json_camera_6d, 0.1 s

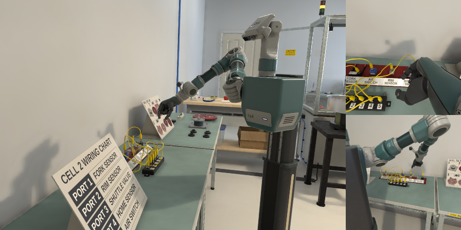R -55 11 1564, -28 91 -30, -88 -12 47, 15, tips 15 25 124, 15 68 125, 6 43 74, -10 40 66, -21 39 60. Base. Camera 535, 3 -98 -18
{"arm": {"position": [-0.055, 0.011, 1.564], "rotation": [-0.390, -0.396, -0.831, -0.876, -0.119, 0.468], "gripper": 0.015, "thumb": [0.015, 0.025, 0.124], "index": [0.015, 0.068, 0.125], "middle": [0.006, 0.043, 0.074], "ring": [-0.010, 0.040, 0.066], "little": [-0.021, 0.039, 0.060]}, "base": [0.000, 0.000, 0.000]}

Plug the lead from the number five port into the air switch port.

{"arm": {"position": [-0.025, 0.014, 1.583], "rotation": [-0.389, -0.378, -0.840, -0.880, -0.116, 0.460], "gripper": 0.016, "thumb": [0.015, 0.025, 0.124], "index": [0.015, 0.068, 0.125], "middle": [0.006, 0.043, 0.074], "ring": [-0.010, 0.040, 0.066], "little": [-0.021, 0.039, 0.059]}, "base": [0.000, 0.000, 0.000]}
